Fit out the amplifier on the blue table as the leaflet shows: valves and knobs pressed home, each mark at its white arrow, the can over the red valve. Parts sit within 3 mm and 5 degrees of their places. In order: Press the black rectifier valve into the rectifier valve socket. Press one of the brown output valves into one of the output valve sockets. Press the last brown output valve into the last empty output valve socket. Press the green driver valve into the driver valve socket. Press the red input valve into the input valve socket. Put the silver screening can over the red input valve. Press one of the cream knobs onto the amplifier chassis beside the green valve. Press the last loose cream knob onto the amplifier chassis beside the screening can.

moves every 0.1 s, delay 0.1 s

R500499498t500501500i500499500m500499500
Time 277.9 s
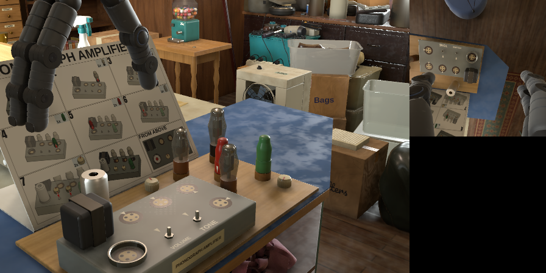C522 R464537389500600500440500420152t500408677i515590678m485590678e550445456

R502500502t500509500i500491500m500491500e503497501
R503502508t500512500i500488500m500488500e509489501
R507505519t500511499i500489499m500489499e518481504
R511508532t500508499i500490499m500490499e527474508
R514511541500499500500t500507500i500489500m500489500e533471509
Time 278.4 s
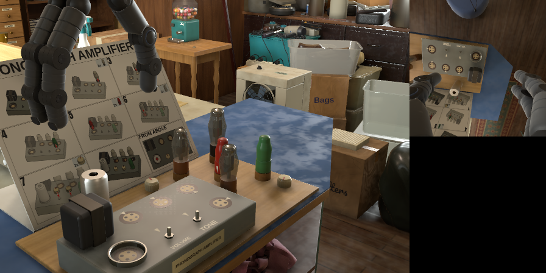C522 R467540396500600500440500420133t500421677i515577678m485577678e555440456

R515513546t500506500i500488500m500488500e531481515
R516514547499499501500t500506500i500488500m500488500e527497526
R517514549t500507500i500488500m500488500e526507533
R518513550500499500500t500508500i500488500m500488500
R518513549t500508500i500488500m500488500
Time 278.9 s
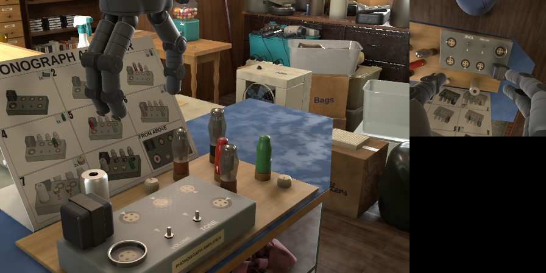C522 R477548425499600499442499419102t500433677i515557678m485557678e575434470

R517512547500499500500t500509500i500488500m500488500e524510528
R518513547t500509500i500488500m500488500e525509526
R518513547t500510500i500488500m500488500e523517530
R517513547501499501500t500510500i500488500m500488500
R517514548t500510500i500488500m500488500
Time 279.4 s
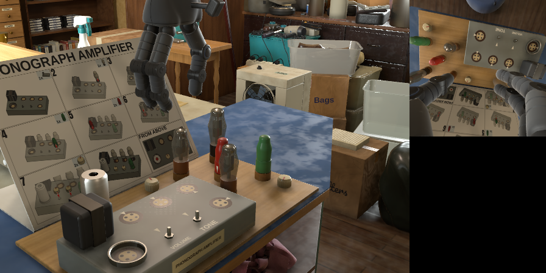C522 R486555448499600499442498418074t500445677i515541678m485541678e586439483

R517513548500499500500t500512500i500489500m500489500
R518513547t500512500i500495500m500495500e523511519
R520514547t500512500i500496500m500496500e524509517
R520513547501499500500t500512500e523511517
R518513547t500504499i500495499m500495499e521513517
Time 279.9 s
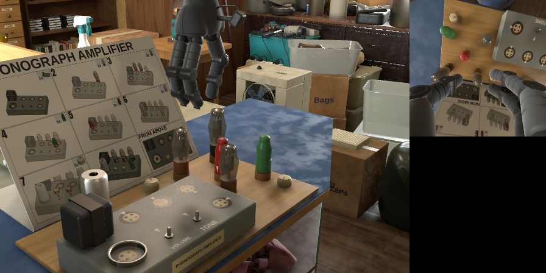C522 R496564475499600498444497417045t500462677i515530678m485530678e600445495

R516512545501499500500t500511496i500489497m500489497e519511514
R515510543t500504499i500498499m500498499e517511512
R512507533t500510498i500495499m500495499e513510510
R508505521t500498502i500506502m500506502e507507506
R504502509e502504503
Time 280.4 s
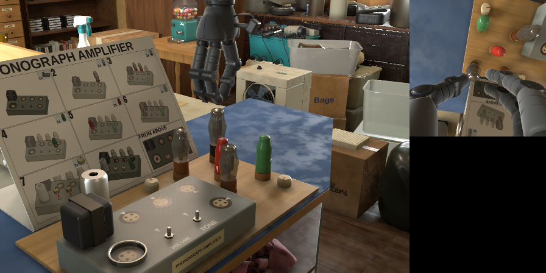C522 R505570498498600498445497417027t500474675i515523677m485523677e612451502

Re499502501
R501498499500500500500
hold
Ri500501500m500501500
hold
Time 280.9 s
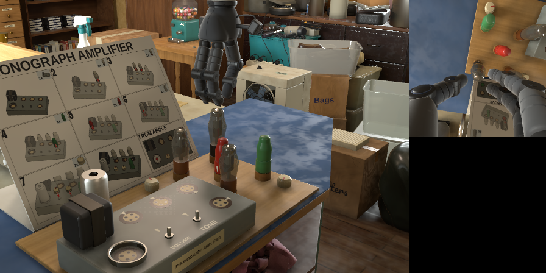C522 R505570499498600498445497416036t500470676i515528678m485528678e612451502

hold
R500497497
hold
hold
hold
R499504500
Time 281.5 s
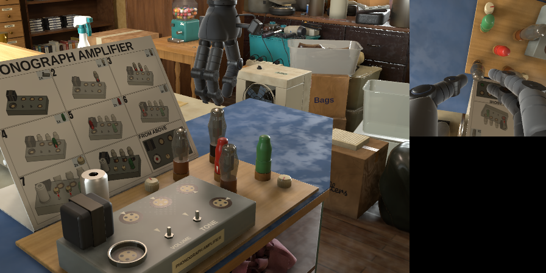C522 R505570499498600498445497417037t500470676i515529678m485529678e612451502

R498511501
R498518500e495520509
R498521500e496528513
R499519500
R500512499
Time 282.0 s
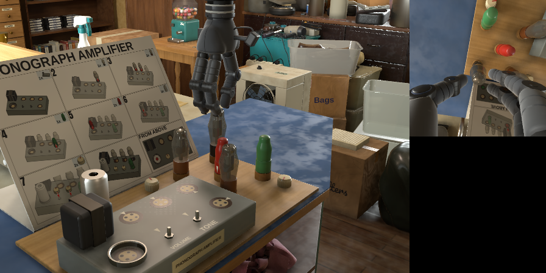C522 R505577500499600498445497417037t500470676i515529678m485529678e610458505

R500504497
hold
hold
hold
hold
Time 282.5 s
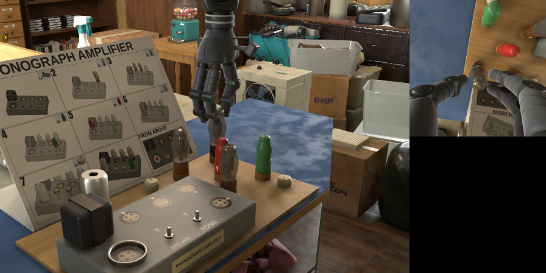C522 R504581500499600498445497417037t500470676i515529678m485529678e610460506

hold
Rt500504500i500495500m500495500
hold
Rt500504500i500495500m500495500
Rt500504500i500495500m500495500
Rt500504500i500495500m500495500
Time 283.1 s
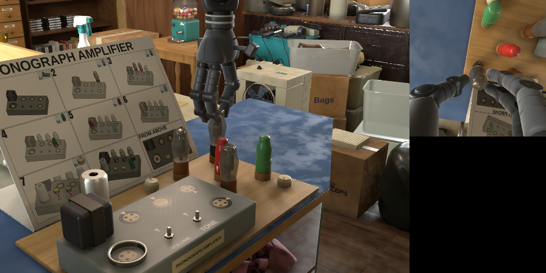C522 R504581500499600498445497417028t500474676i515524678m485524678e610461506

Rt500504500i500499500m500495500
Rt500499500m500495500
Rt500510496i500491497m500492497
Rt500521491i500482493m500485493
Rt500523491m500485494
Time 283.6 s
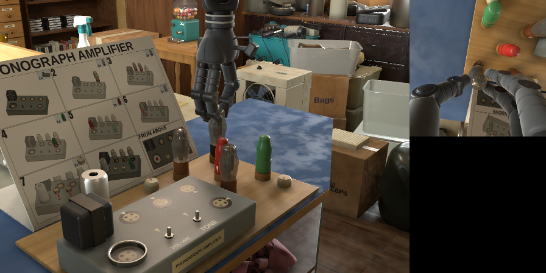C522 R504581500499600498445497417022t500476676i515521678m485520678e610460506

R500495498i500484494m500485494
R499489498t500521492
R499479497
R500468496
R498461489
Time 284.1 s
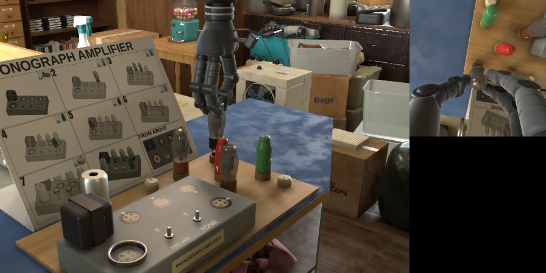C522 R504575499498600498445497417021t500477676i515521678m485519678e610459506

R495461477e496480488
R491468464t500523490i500481493m500483493
R488479455t500520491i500484494m500485494
R487488451t500520492
R488493451e480494489
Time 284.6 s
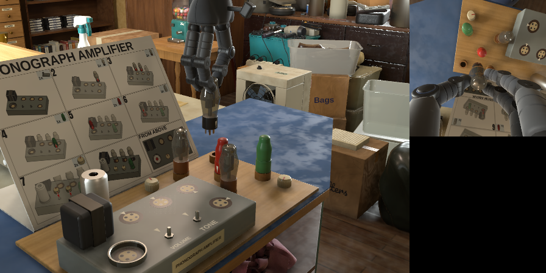C522 R499559480498600498445498417021t500477676i515521678m485519678e606449499

R489494451t500523490i500481493m500483493e480494488
R488494451t500522491i500483494m500484494e478496488
R488495450t500521491e477498488
R489496450e476499488
R491504455t500520492i500484494m500485494e478503491
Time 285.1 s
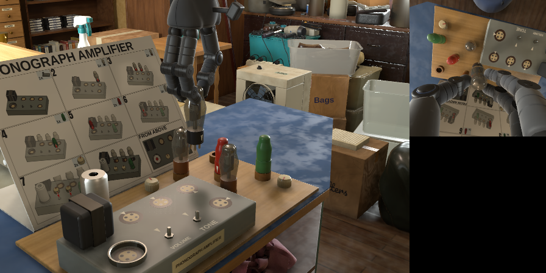C522 R492557454499600499445498417020t500477676i515521678m485519678e593445491

R493517466
R496523480t500523490i500481493m500483493
R498520491t500520492i500484494m500485494
R500511497t500523490i500481493m500482493
Rt500520492i500484494m500485494
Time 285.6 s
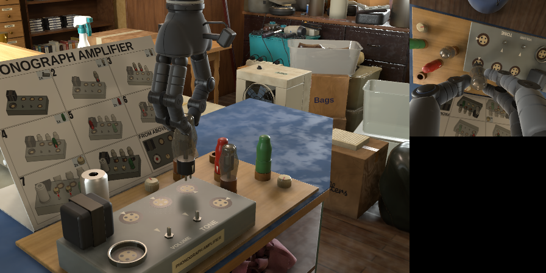C522 R489567445499600498445498417020t500477676i515521678m485519678e586450490

hold
hold
hold
R500500498
R501501497
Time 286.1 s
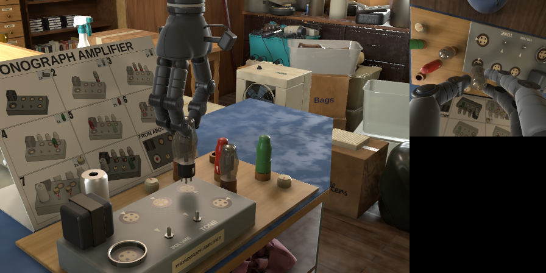C522 R489567444499600498445497417020t500477676i515521678m485519678e586450491

R502502496
R501503497
R501504498
R501505499
R501505499
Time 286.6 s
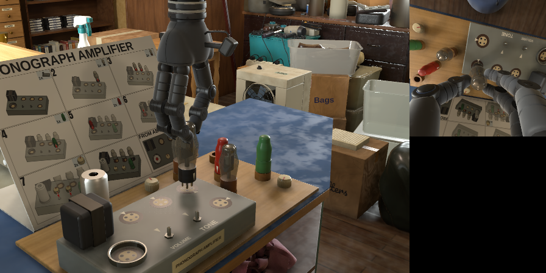C522 R490569444499600498445497417020t500477676i515521678m485519678e585451491

R500505498
R500504498
R500505498
R501506498t500523490i500482493m500482493e497503499
R501506498t500526489i500479492m500480492
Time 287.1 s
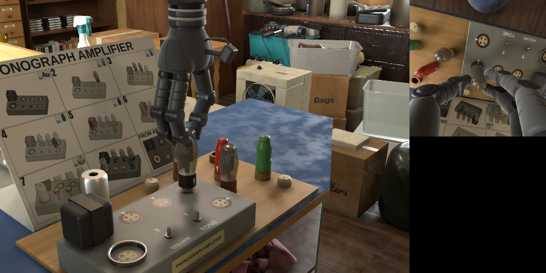C522 R490572444499600498445497417020t500477676i515521678m485519678e585453492

R500506498t500528487i500477491m500478491
R500508499
R501510499
R501510499
R500499499
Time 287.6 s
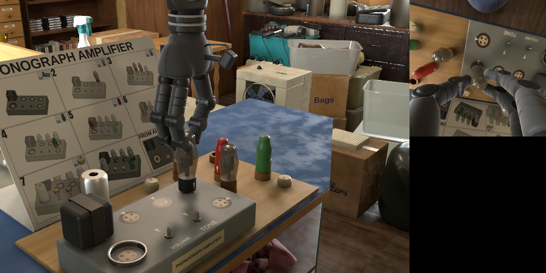C522 R490574444498600498445497417020t500478675i515521677m485519677e584454492

R501499498
hold
R501499498
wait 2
R501498498
R501497498
Rt500526489i500479492m500480492
Rt500521492i500482494m500484494
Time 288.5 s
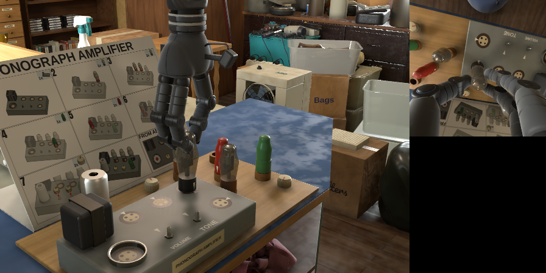C522 R490573444498600498445497417020t500477676i515521678m485519678e584454492

Rt500524490i500480493m500481493
Rt500527487i500478491m500479491
Rt500522490i500482493m500483493
Rt500508497i500494498m500494498
Rt500499500i500501500m500501500
Rt500498500i500502500m500502500
Rt500497500i500503500m500503500
Rt500497500i500504500m500504500
Rt500497500
Rt500499500i500503500m500504500
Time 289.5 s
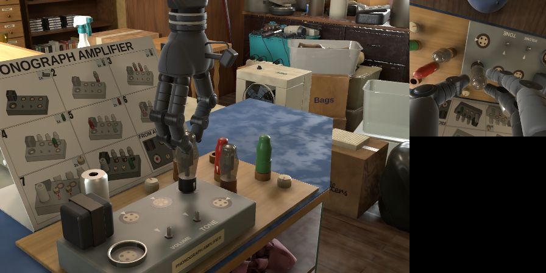C522 R490573444498600498445497417030t500473676i515526678m485524678e584453492

R500498499t500499500
R500492499
R501485499m500501500
R504475501500498500500
R509470504500494500500e515483498
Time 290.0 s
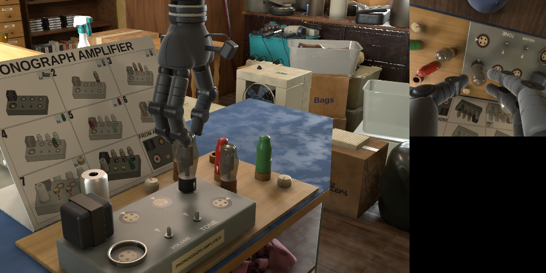C522 R490567444498600498446497416033t500472676i515527678m485527678e587451491

R519478512500483500500
R528492518500473500500
R530503523500468500500t500499501
R529510522500468500500e526501512
R523518517500476499500e518505511
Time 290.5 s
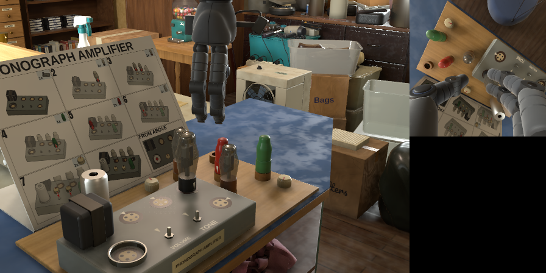C522 R502563453499600497485497401034t500471677i515527678m485527678e599446495

R516523511500485499500e509511511
R508521505500493500500e503513509
R503515502500498500500
R501506499
R501501498
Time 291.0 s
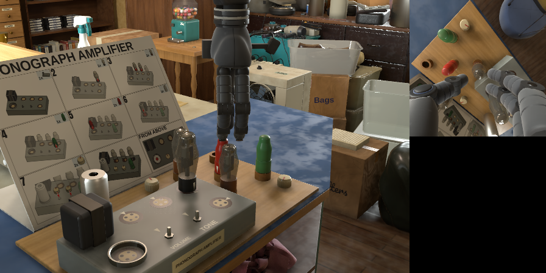C522 R508574458500600496505496400034t500471677i515527678m485527678e604450499

hold
hold
R499504498
R499510497
R500516497
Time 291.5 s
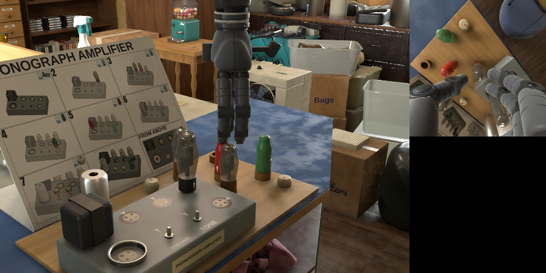C522 R508576457500600496504496400034t500471677i515527678m485527678e603452500

R501519498
R501516498
R500510498e496506502
R499504498
hold
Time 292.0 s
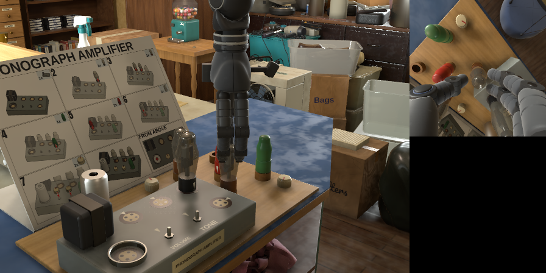C522 R508584457500600496504496400034t500471677i515527678m485527678e601456501

hold
hold
hold
Rt500505500i500496500m500496500
Rt500506500i500495500m500495500
Rt500506500i500495500
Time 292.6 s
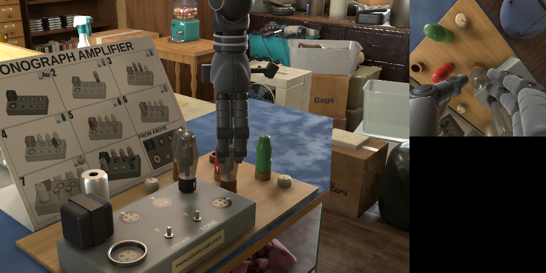C522 R508584457500600496504496400028t500474677i515525678m485524678e601456501

Rt500506500i500495500m500495500
Rt500506500i500495500m500495500
Rt500501500i500499500m500495500
Rt500506497i500495498m500496498
Rt500518492i500487495m500488495
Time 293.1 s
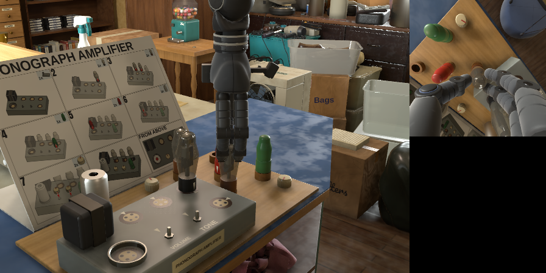C522 R508584457500600496504496400021t500478677i515521678m485520678e601456501

Rt500529486i500479491m500481491
Rt500531485i500476490m500478491
R501497499
R501493499t500529486
R501486499
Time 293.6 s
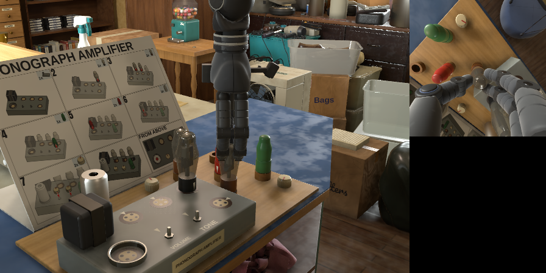C522 R508583457500600496504496400016t500481676i515521678m485519677e601455501

R500474499t500528486
R499462498e509482493
R499454498e511477491
R499449497e511476490
R497449495e508477488
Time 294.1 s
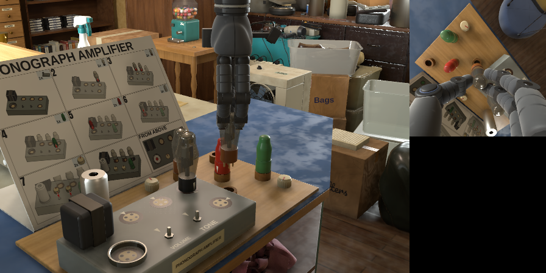C522 R508566457499600496504496400016t500481676i515520678m485519677e606448498

R493451491e502478485
R483458483e490480482
R475467476e478483479
R468479470e468489478
R465489467e463495478
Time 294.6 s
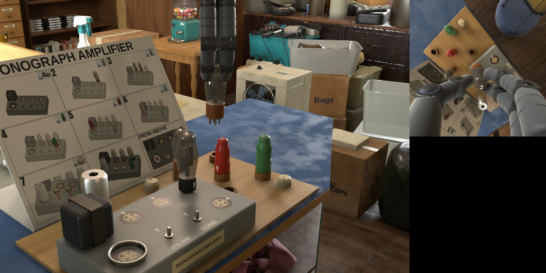C522 R500544449500600496504496400016t500481676i515520678m485519677e604435489

R464496466e461500479
R465501467e462503480
R471513472e466510486
R479525478e471516493
R488534487e478521502
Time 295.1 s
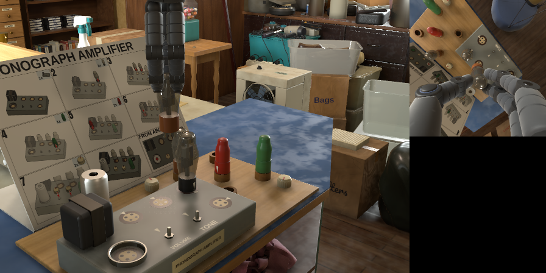C522 R480548433500600497504497400016t500481676i515520678m485519677e580436477

R495538494e484524508
R499538498e489524510
R501534500e491522509
R501525499e494517508
R501516499e496512506
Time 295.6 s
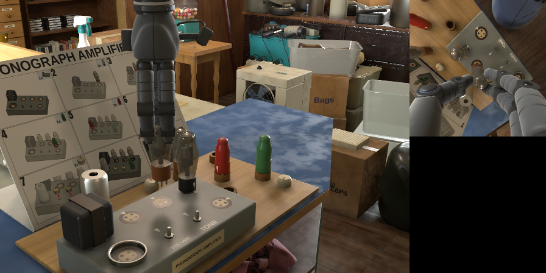C522 R479567432500600496504496400016t500481676i515520678m485519677e573447480

R501507499
hold
hold
hold
R499500499498500500500
R498501500497500500500
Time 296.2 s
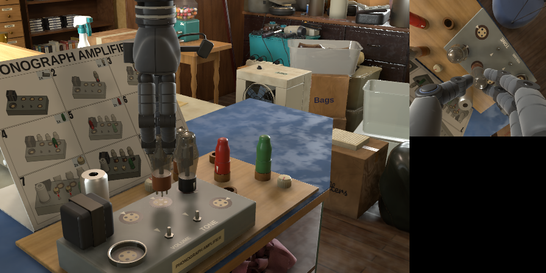C522 R479569432500600496504496400016t500481676i515520678m485519677e573448481

R498503500
R499504499
R500505498
R501505498
R501505498
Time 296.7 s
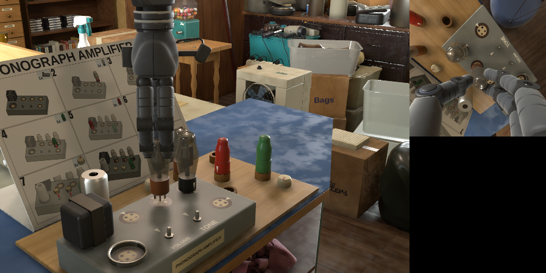C522 R478572432500600494504494400016t500481676i515520678m485519677e573451482

R501505499
R500505499
R500505499
R501506499500500499500
R501506499
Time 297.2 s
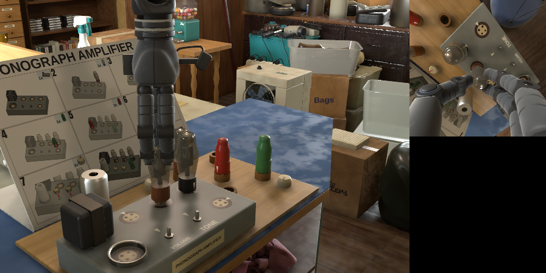C522 R478575432500600493504493400016t500481676i515521678m485519677e572453483

R500507499
R500508499
R501510499
R501510499
R500499499500500500500
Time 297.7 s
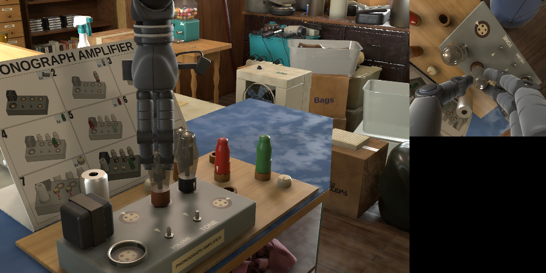C522 R478577432500600493504493400016t500481676i515521678m485519677e571454483

hold
hold
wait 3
R501498498
R501497498
hold
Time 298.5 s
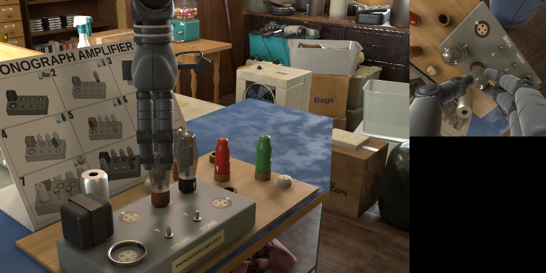C522 R478576432500600493504493400016t500481676i515521678m485519677e572454483

hold
Rt500515494i500488496m500489496
R500497499t500501500i500499500m500499500
Rt500499500i500501500m500501500
Rt500498500i500502500m500503500
Rt500497499i500503499m500503499
Rt500493500i500506500m500506500
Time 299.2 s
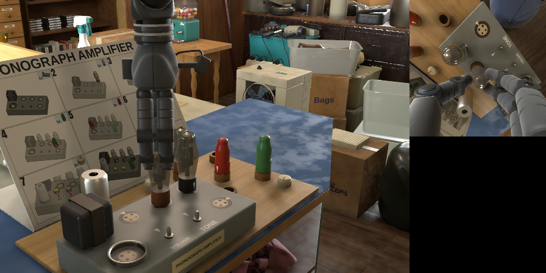C522 R478576432500600493504493400022t500478676i515523678m485522678e572454483

Rt500493500i500506500m500506500
Ri500503500m500504500
Rm500502500
Ri500499500
R501495498
R501489498
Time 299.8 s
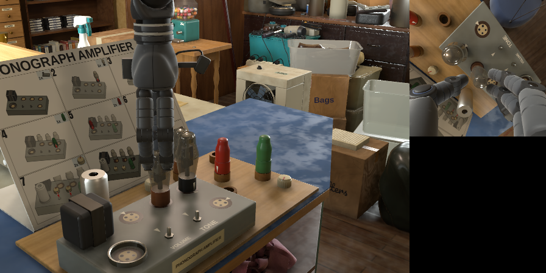C522 R478576432500600493504493400034t500471676i515528678m485528678e572453483

R500478501
R500466507
R502467520501499500500e515483500
R505482537e518490506
R506496548501499500500e518499512
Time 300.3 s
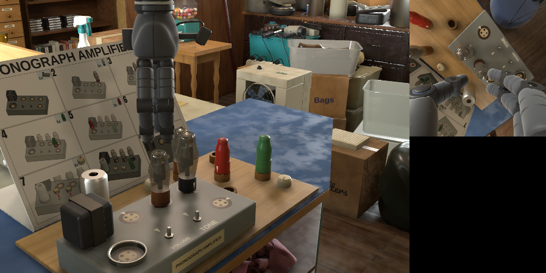C522 R479564437500600493505493400034t500471676i515528678m485528678e577447483

R508504552501498500500e517504514
R508506553e516505514
R508506552502499500500
R507508547502499500500
R505513538502499500500
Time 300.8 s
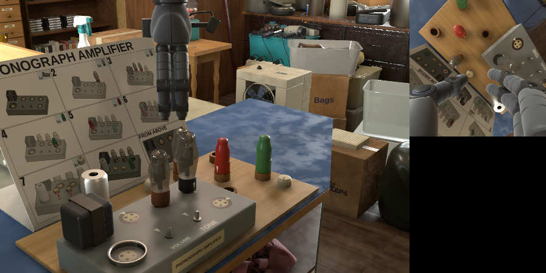C522 R484566468500600494507494400034t500471676i515528678m485528678e588449491

R503516526502499501500
R502516512
R501511503
R500504499501500500500
hold
